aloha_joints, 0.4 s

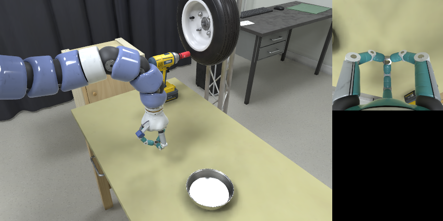R joints 23 6 -20 20 -39 -33 -106, 679 -190 83, 0 0 -100, 0 100 0, 15, tips 0 -16 132, 13 7 132, -14 7 132. Torso joints 814. Camera 363 -807 716, 41 71 -57, 85 -52 -2
[0.403, 0.096, -0.353, 0.344, -0.681, -0.570, -1.847, 0.11, 0.000, -0.016, 0.132, 0.013, 0.007, 0.132, -0.014, 0.007, 0.132, 0.814]

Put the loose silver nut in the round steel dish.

[0.499, 0.126, -0.312, 0.320, -0.582, -0.569, -1.901, 0.00, 0.000, -0.014, 0.131, 0.010, 0.004, 0.131, -0.010, 0.005, 0.130, 0.814]
